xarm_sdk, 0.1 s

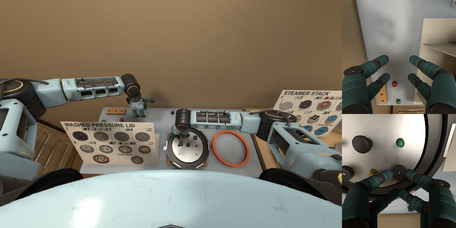R 352 -51 90, 8 0 -100, 4 100 1, 19, tips 19 -17 130, 19 18 131, -19 5 126, -19 -6 126. L 460 170 156, 0 0 -100, -100 3 0, 34, tips 18 25 131, 19 -25 131, -19 -25 131, -19 25 131. Base. Head 0 60. Camera 122 0 728, 49 0 -87, 0 -100 0
right.set_servo_cartesian([351.8, -50.7, 90.4, 179.6, 4.4, 177.4])
right.set_gripper_position(147)
right.move_thumb(18.6, -17.2, 129.8)
right.move_index(18.6, 18.4, 130.6)
right.move_middle(-18.6, 4.6, 126.3)
right.move_ring(-18.6, -5.9, 126.3)
left.set_servo_cartesian([460.0, 170.3, 156.2, -180.0, 0.2, -91.7])
left.set_gripper_position(260)
left.move_thumb(18.3, 25.3, 130.9)
left.move_index(18.6, -25.0, 131.2)
left.move_middle(-18.6, -24.5, 130.8)
left.move_ring(-18.6, 24.7, 130.9)
base.move(0.0, 0.0, 0.0)
head.move(0.0, 60.3)

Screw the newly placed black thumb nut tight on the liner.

right.set_servo_cartesian([350.7, -57.1, 90.9, 179.6, 4.4, 156.8])
right.set_gripper_position(163)
right.move_thumb(18.6, -19.2, 129.8)
right.move_index(18.6, 20.4, 130.6)
right.move_middle(-18.6, 6.6, 126.3)
right.move_ring(-18.6, -7.9, 126.3)
left.set_servo_cartesian([459.4, 170.6, 156.3, -180.0, 0.2, -91.7])
left.set_gripper_position(258)
left.move_thumb(18.3, 26.0, 131.0)
left.move_index(18.6, -24.9, 131.3)
left.move_middle(-18.6, -24.2, 131.2)
left.move_ring(-18.6, 24.5, 131.0)
base.move(0.0, 0.1, 0.0)
